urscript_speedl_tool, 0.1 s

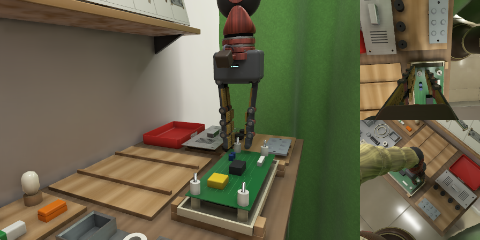R 119 163 524, 2 100 -1, 88 -2 -47, 27. Camera 1056, -1 22 97, 100 3 0

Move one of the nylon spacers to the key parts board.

speedl(in_tool([0.001, 0.004, 0.014, 0.00, 0.00, 0.00]), a=5)
rq_move(202)
